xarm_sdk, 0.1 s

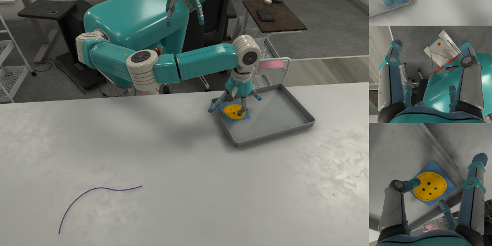R 609 -86 33, -1 1 -100, -85 52 2, 55, tips 0 -34 123, 92 0 112, 0 34 123, -92 0 113. L 351 -50 262, 0 0 -100, 0 -100 0, 126, tips 0 73 123, 73 0 123, 0 -73 123, -73 0 123. Camera 885 -661 621, -45 51 -74, 76 65 -1
right.set_servo_cartesian([608.6, -85.6, 33.1, 179.1, 0.3, -121.4])
right.set_gripper_position(374)
right.move_thumb(0.0, -34.5, 123.5)
right.move_index(91.7, 0.0, 112.5)
right.move_middle(0.0, 34.4, 123.3)
right.move_ring(-91.7, 0.0, 112.5)
left.set_servo_cartesian([350.9, -49.6, 262.3, 179.9, 0.2, -0.1])
left.set_gripper_position(850)
left.move_thumb(0.0, 72.7, 123.1)
left.move_index(72.8, 0.0, 123.1)
left.move_middle(0.0, -72.8, 123.1)
left.move_ring(-72.8, 0.0, 123.1)

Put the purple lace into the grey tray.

right.set_servo_cartesian([608.1, -86.0, 42.5, 179.1, 0.3, -121.4])
right.set_gripper_position(376)
right.move_thumb(0.0, -34.3, 123.5)
right.move_index(95.9, 0.0, 108.3)
right.move_middle(0.0, 35.2, 123.2)
right.move_ring(-93.9, 0.0, 110.3)
left.set_servo_cartesian([351.0, -49.6, 262.2, 179.9, 0.2, -0.1])
